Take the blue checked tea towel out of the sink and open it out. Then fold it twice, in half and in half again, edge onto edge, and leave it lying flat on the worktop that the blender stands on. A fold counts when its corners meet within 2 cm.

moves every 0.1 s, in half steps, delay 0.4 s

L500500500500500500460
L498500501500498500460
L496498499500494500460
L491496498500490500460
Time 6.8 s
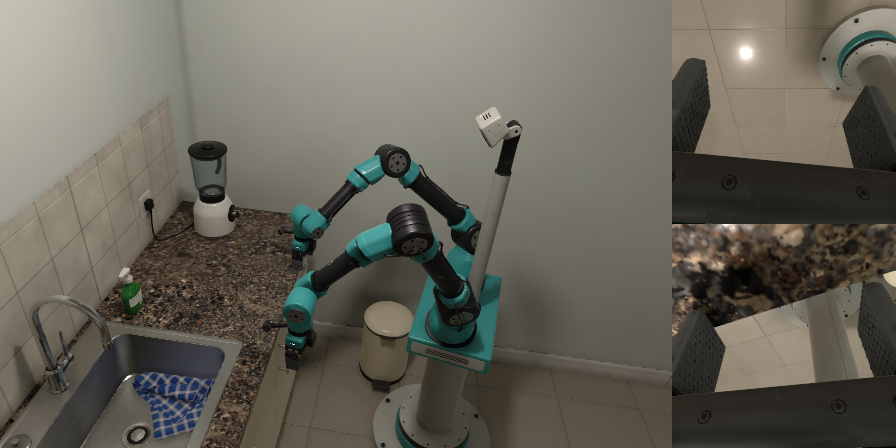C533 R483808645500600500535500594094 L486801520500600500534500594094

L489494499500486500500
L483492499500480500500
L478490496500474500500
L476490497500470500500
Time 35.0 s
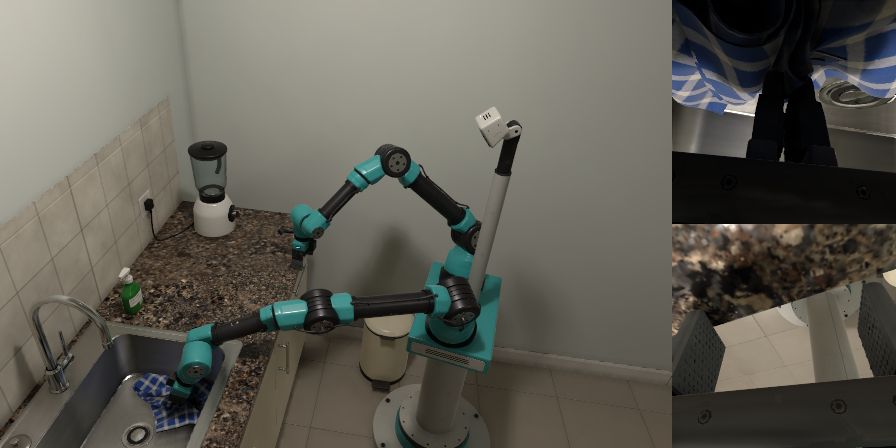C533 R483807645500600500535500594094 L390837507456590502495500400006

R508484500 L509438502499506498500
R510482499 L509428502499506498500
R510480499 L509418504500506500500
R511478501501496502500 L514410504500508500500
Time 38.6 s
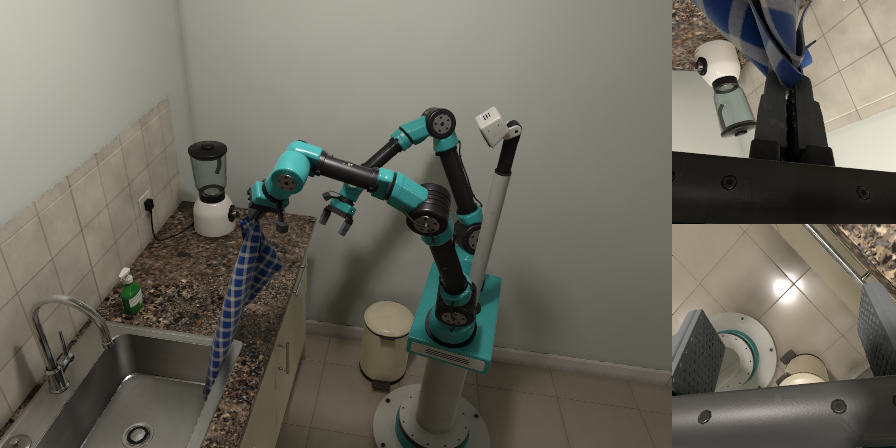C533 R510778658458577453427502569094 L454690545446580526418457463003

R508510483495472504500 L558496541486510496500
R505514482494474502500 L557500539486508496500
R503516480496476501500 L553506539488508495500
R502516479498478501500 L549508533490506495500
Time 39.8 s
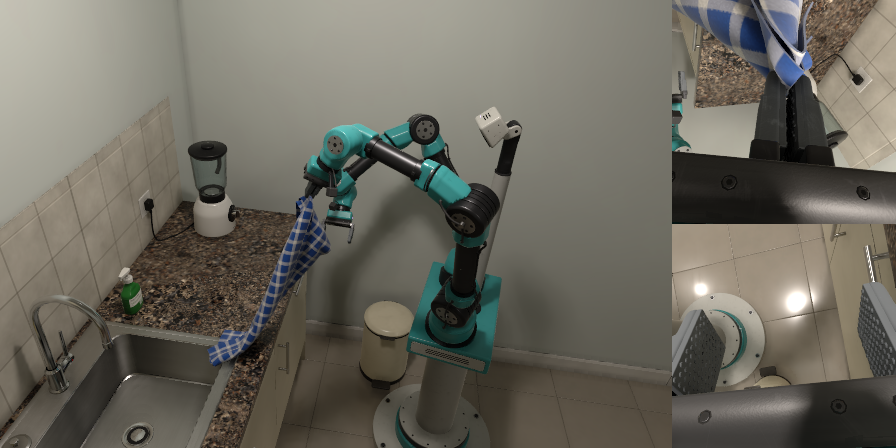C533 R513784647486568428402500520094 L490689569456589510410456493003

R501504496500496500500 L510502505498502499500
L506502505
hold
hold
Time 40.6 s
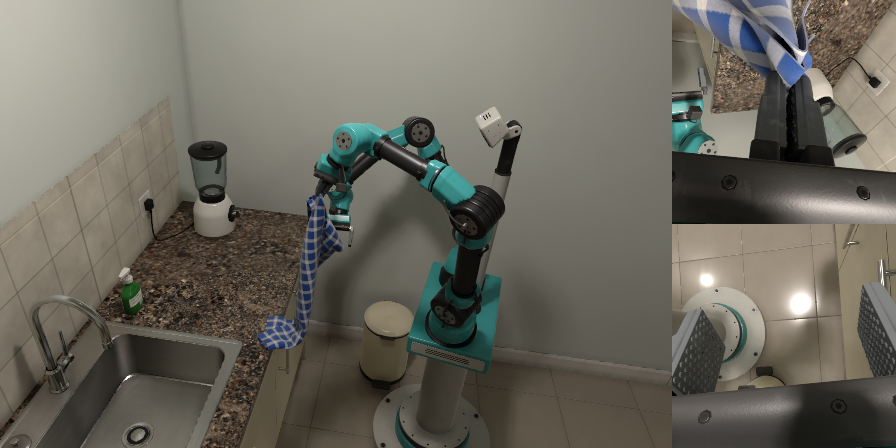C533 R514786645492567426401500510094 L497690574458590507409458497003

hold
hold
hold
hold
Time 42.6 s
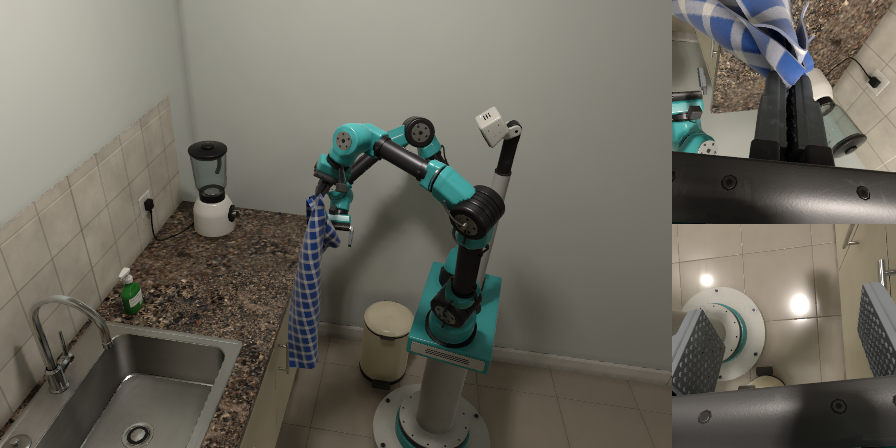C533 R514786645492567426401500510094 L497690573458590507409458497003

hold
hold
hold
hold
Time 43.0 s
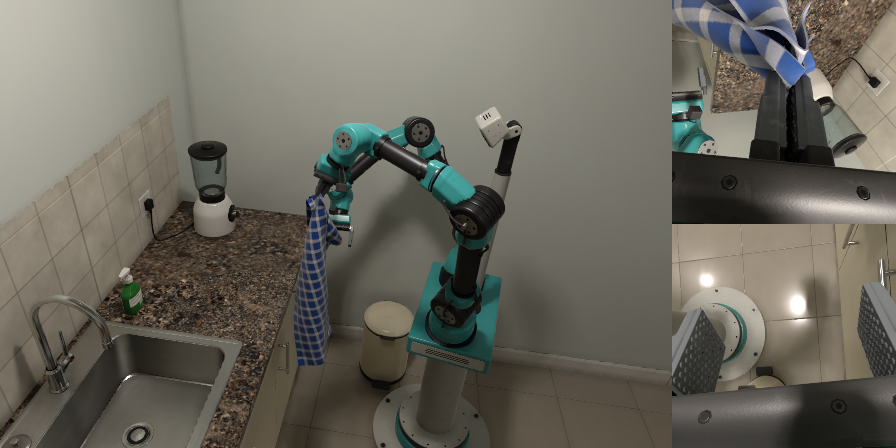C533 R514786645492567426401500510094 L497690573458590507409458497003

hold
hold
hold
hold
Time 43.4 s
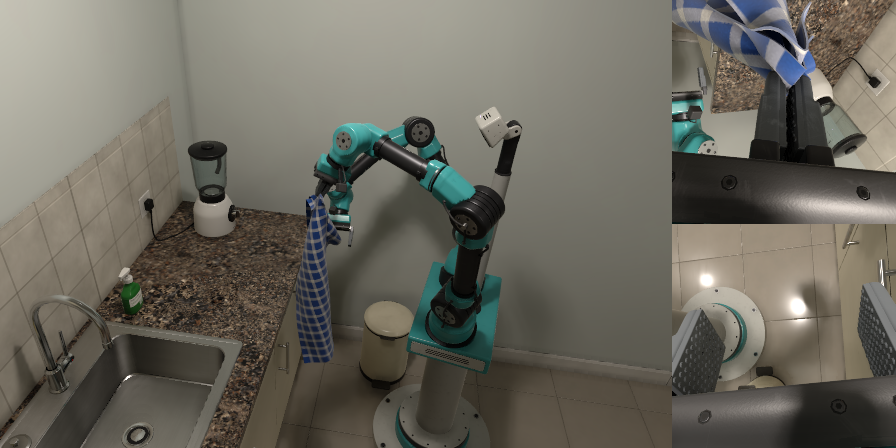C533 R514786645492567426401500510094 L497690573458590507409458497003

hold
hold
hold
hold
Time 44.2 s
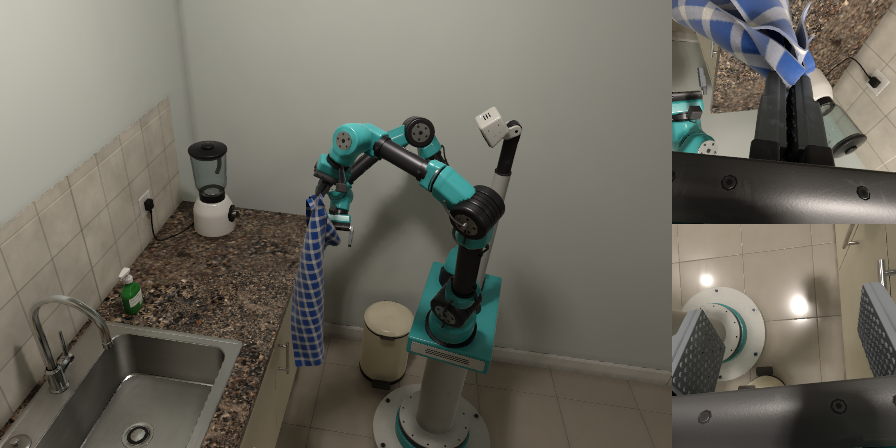C533 R514786645492567426401500510094 L497690573458590507409458497003

hold
hold
hold
hold
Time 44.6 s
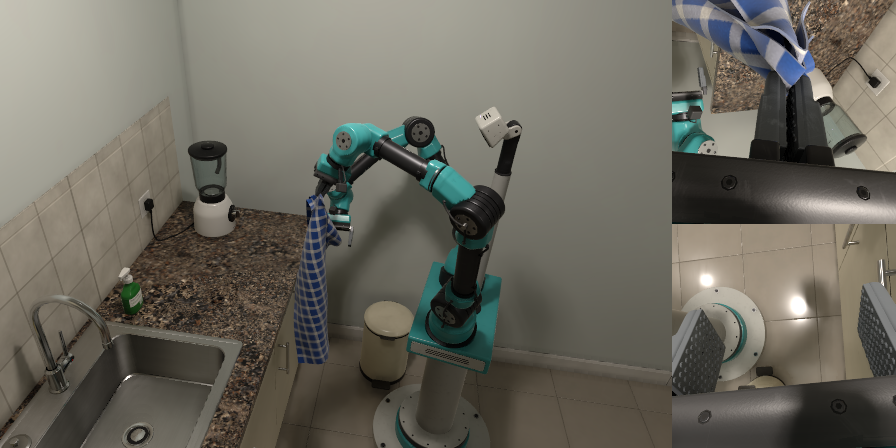C533 R514786645492567426401500510094 L497690573458590507409458497003

hold
hold
hold
hold
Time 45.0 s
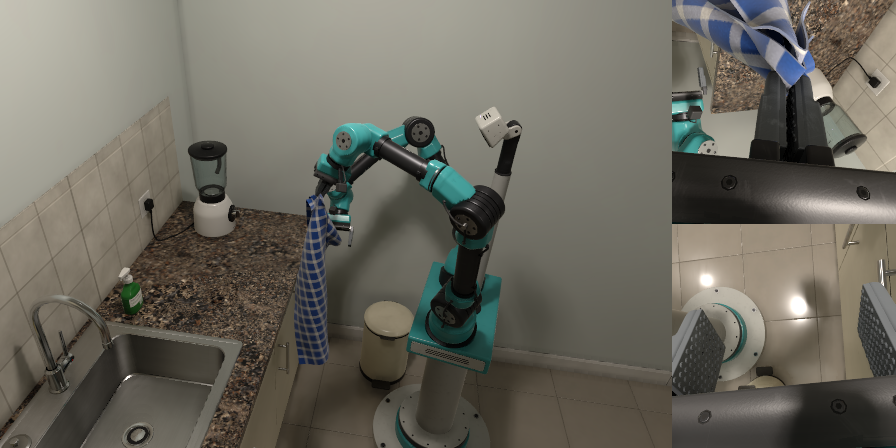C533 R514786645492567426401500510094 L497690573458590507409458497003

hold
hold
hold
hold
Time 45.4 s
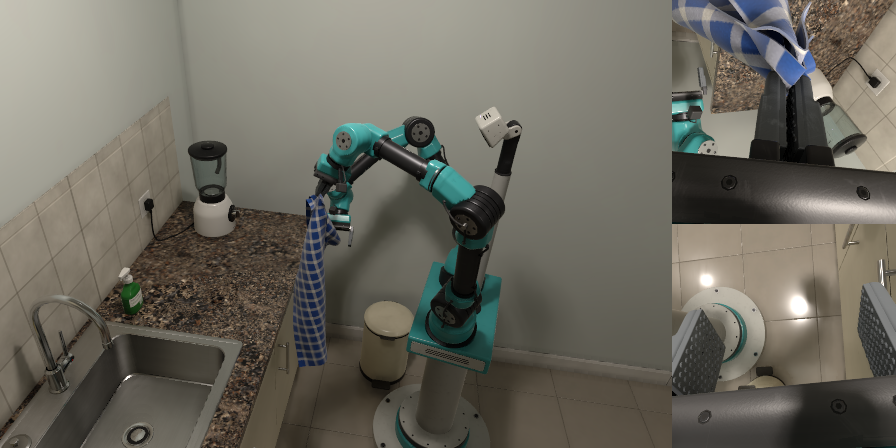C533 R514786645492567426401500510094 L497690573458590507409458497003

hold
hold
hold
hold
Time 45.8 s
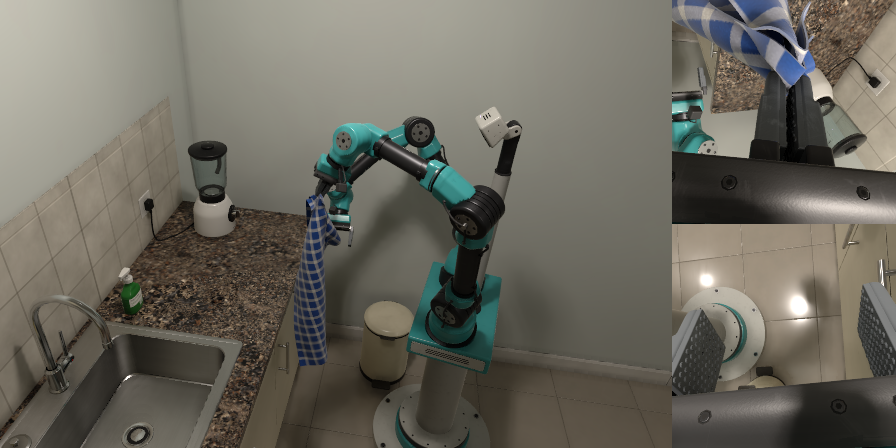C533 R514786645492567426401500510094 L497690573458590507409458497003

hold
hold
hold
hold
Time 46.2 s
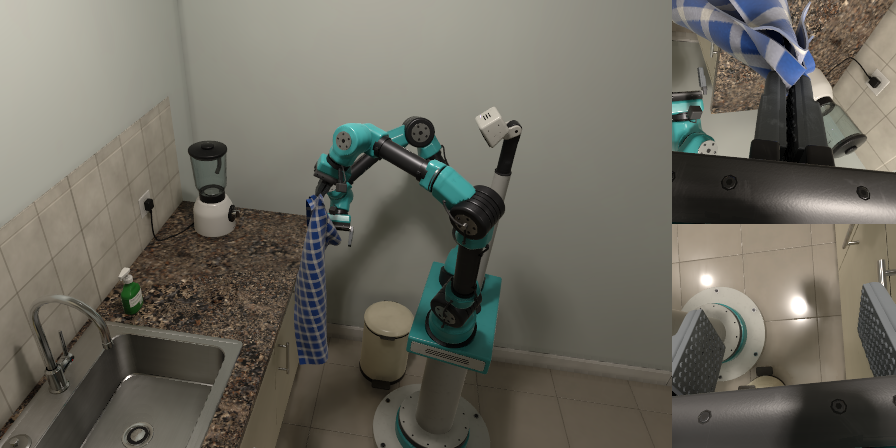C533 R514786645492567426401500510094 L497690573458590507409458497003

hold
hold
hold
hold
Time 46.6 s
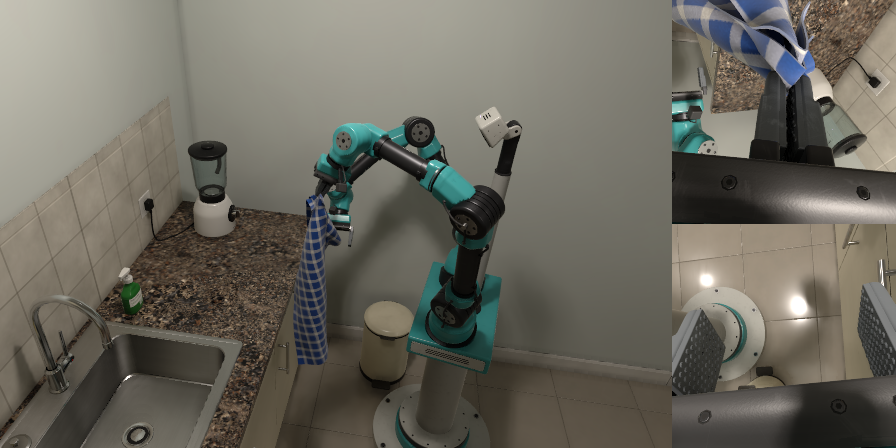C533 R514786645492567426401500510094 L497690573458590507409458497003

L500496500
L501490502499500502500
L501484502499500504500
L501480502502500506500
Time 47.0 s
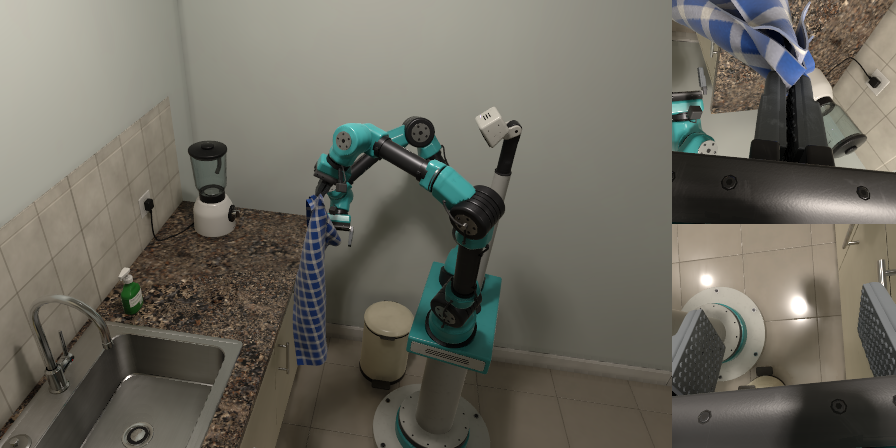C533 R514786645492567426401500510094 L497690573458590507409458497003

L501476502502502506500
L501472504500502508500
L501464504501500510500
L501458504501500510500
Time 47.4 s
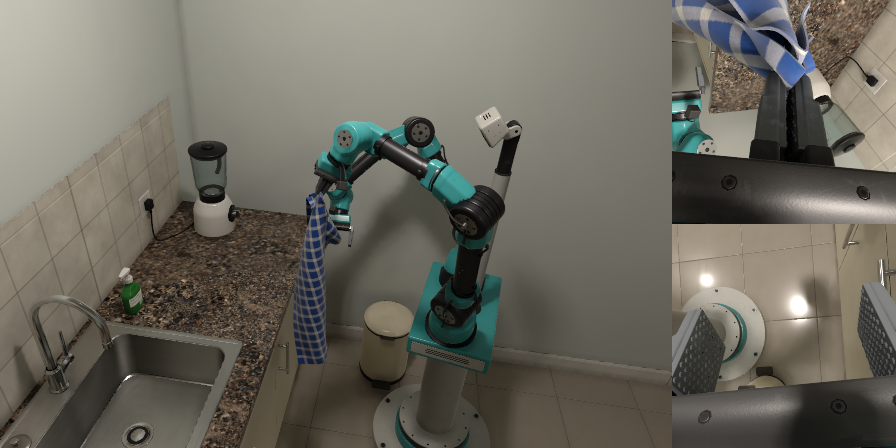C533 R514786645492567426401500510094 L497688574456590507410457497003

L502454506501500512500
L502450506502500514500
L504444505502500514500
L502438508503500516500
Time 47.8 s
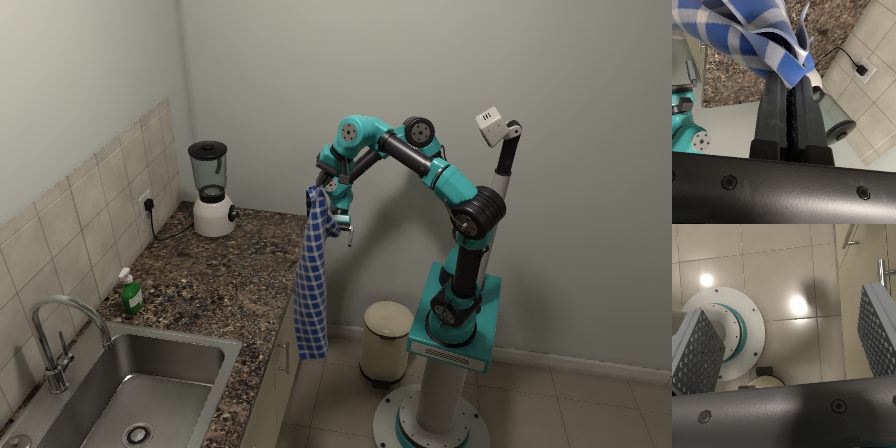C533 R514786645492567426401500510094 L497682574451587508413451497003

L502432508503500518500
L502428508503500518500
L504428507504500520500
L504428507502500520500
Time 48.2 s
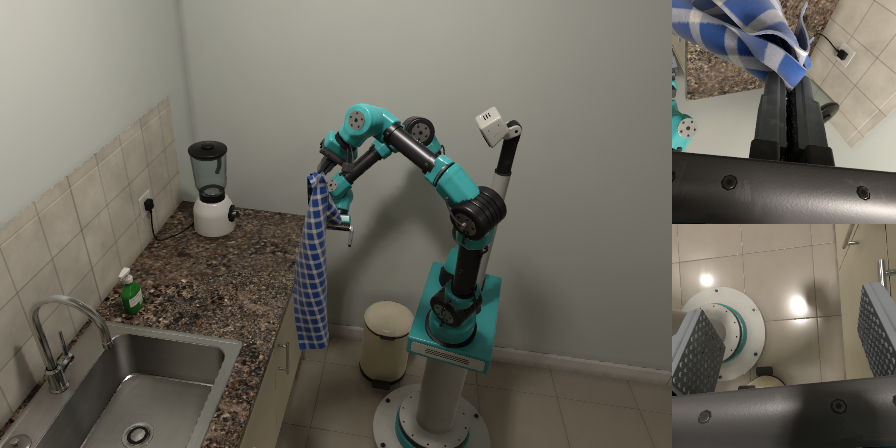C533 R514786645492567426401500510094 L498671575443582509418444496003

L502432506501500518500
L500436508503500516500
L502442506503500516500
L504446505503500516500
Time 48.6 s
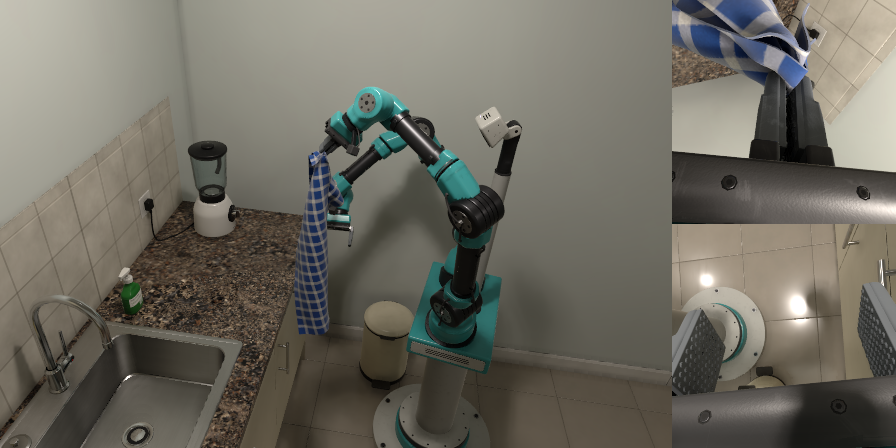C533 R514786645492567426401500510094 L498656577433573511426433495003

L502450506502500514500
L502456506501502512500
L501464504501500510500
L502468501503500510500
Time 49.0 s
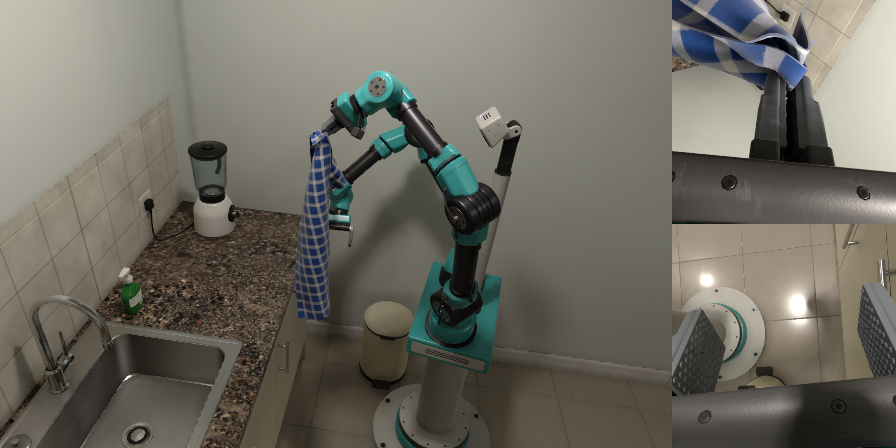C533 R514786645492567426401500510094 L499642578425565512434425493003

L501474504502500508500
L501478502500500506500
L499484504499500504500
L501488502
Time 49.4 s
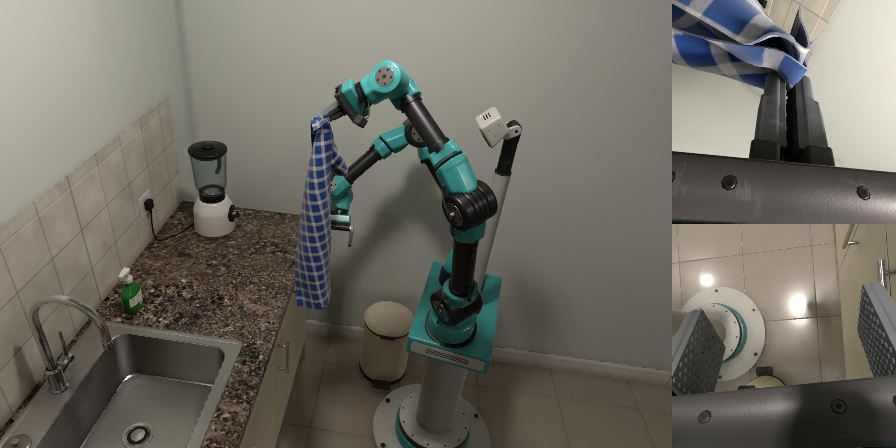C533 R514786645492567426401500510094 L499632579419558513441419492003

L500494500501500502500
L500498500
hold
hold
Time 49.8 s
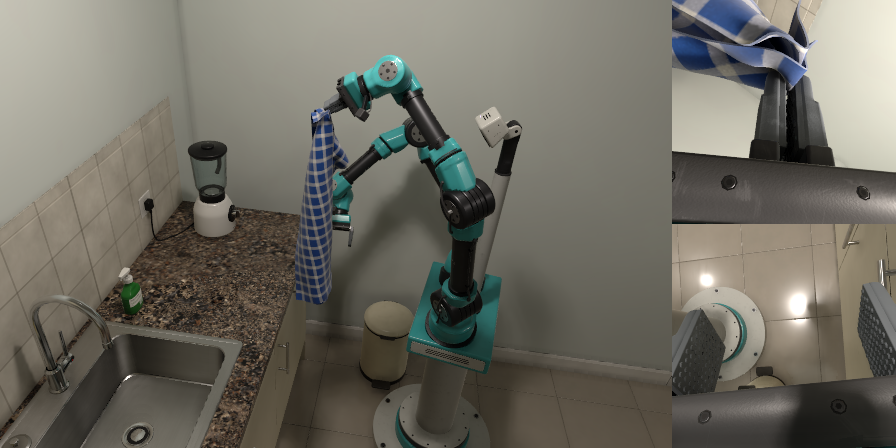C533 R514786645492567426401500510094 L500627580417554514445417492003

hold
hold
hold
hold
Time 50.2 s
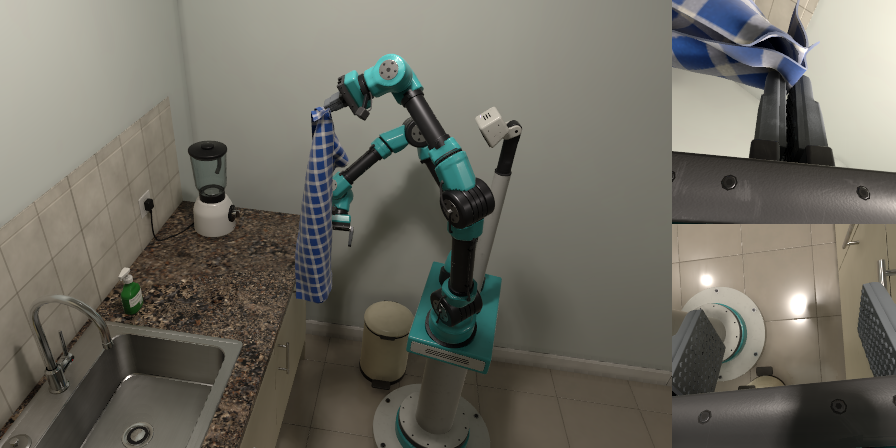C533 R514786645492567426401500510094 L500626580417553514445417492003

hold
hold
hold
R495496489496498501460
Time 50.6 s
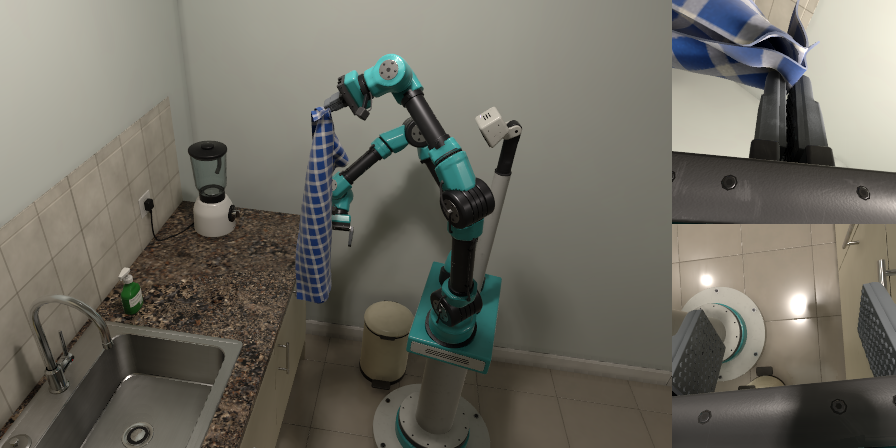C533 R514786645492567426401500510094 L500626580417553514445417492003

R487492477494496500460
R480486460489494499460
R474480445485494500460
R465476431481492499461
R460472422477490500500
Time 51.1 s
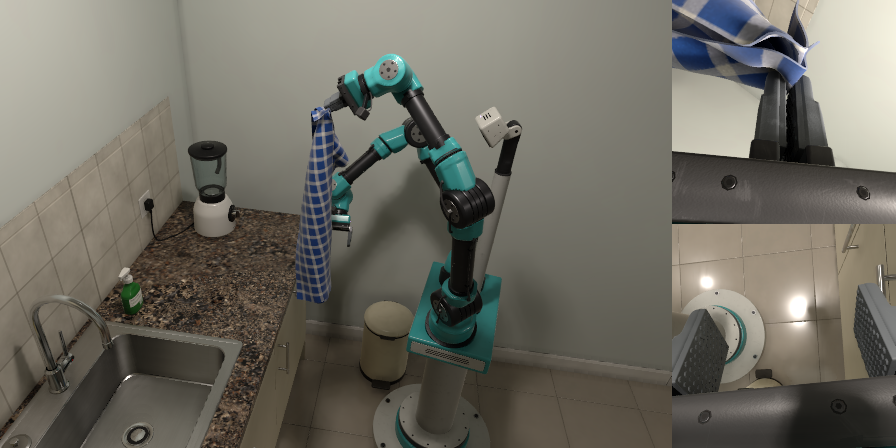C533 R513785643493566425400500509084 L500626580417553514445417492003

R459470416475488501500
R459468416477490500500
R464474419477490500500
R472476419475488499500
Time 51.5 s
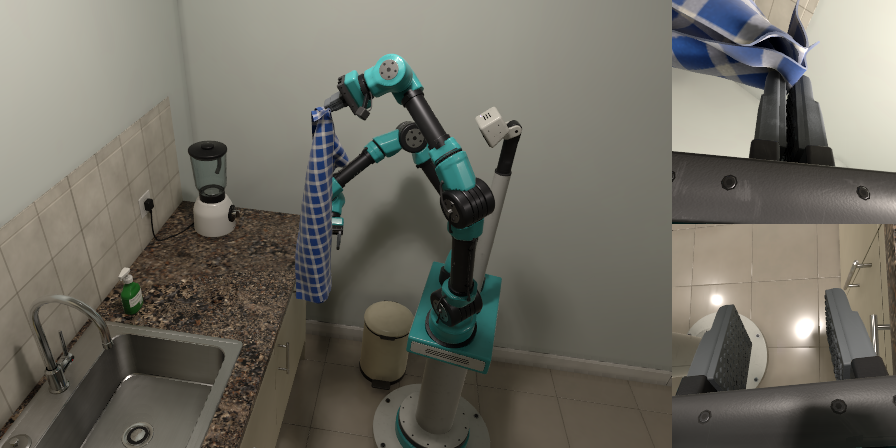C533 R506781630497557418400501504048 L500626580417553514445417492003

R484482423475486499500
R494488429477486499500
R503496439479488498500
R508498448480488497500
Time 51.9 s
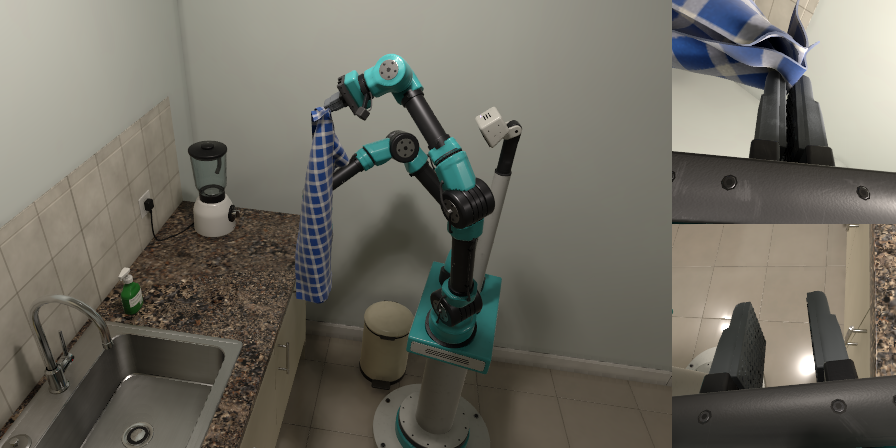C533 R498774612505542409400500495032 L500626580417553514445417492003

R508498464485492498500
R506502477491494498500
R504500491
hold
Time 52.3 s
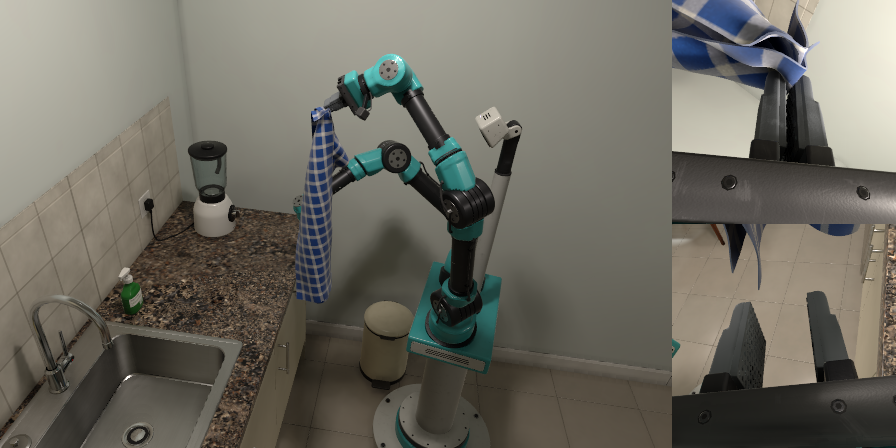C533 R497772598514526405401500485032 L500626580417553514445417492003

hold
hold
hold
hold
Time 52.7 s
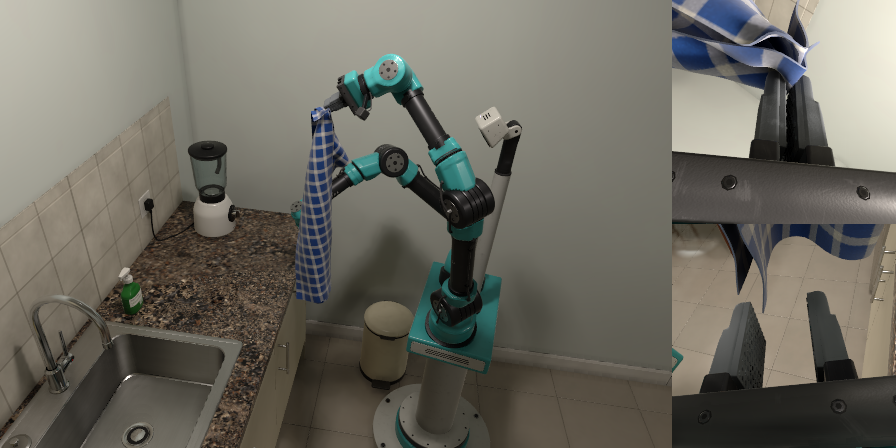C533 R498772593518521404402500481032 L500626580417553514445417492003

hold
R504504499
R507510496
R510516493
R512520490
R511518488
R508514485
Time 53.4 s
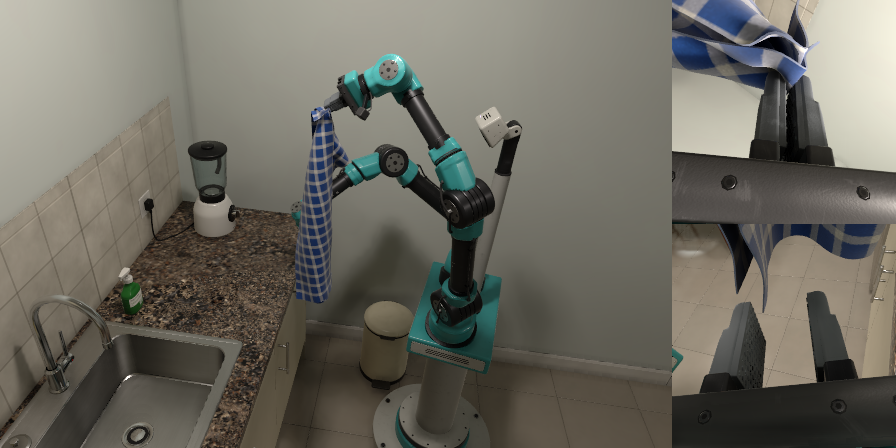C533 R499773593518521404402500481032 L500626580417553514445417492003

R507508481
R504506478
R500502479
R497498482
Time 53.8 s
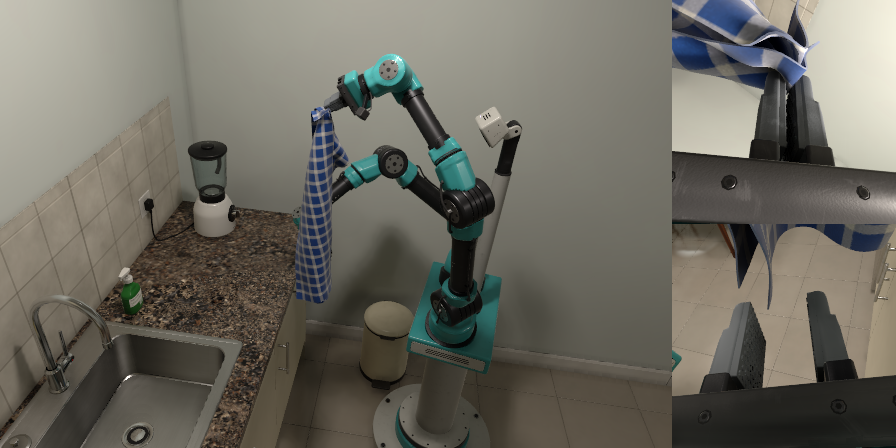C533 R501776591518521404402500482032 L500626580417553514445417492003

R497496482
R497496482
R497498484
R497498490
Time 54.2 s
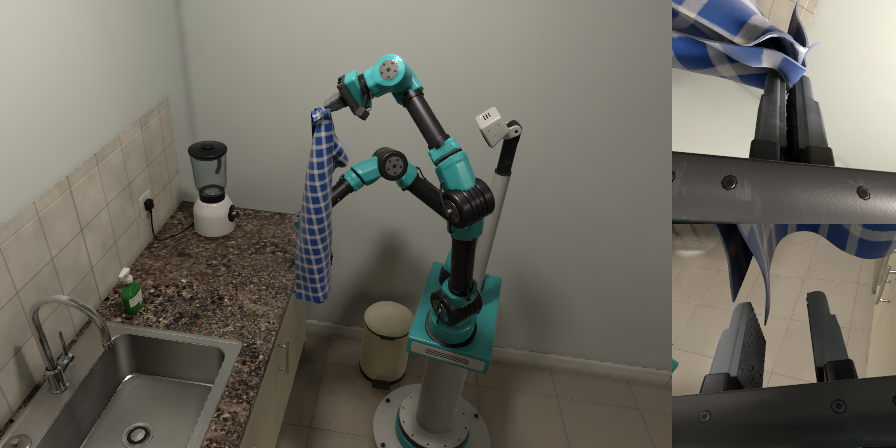C533 R501777587518521404402500481032 L500626580417553514445417492003

R498500494
hold
R500500500
hold
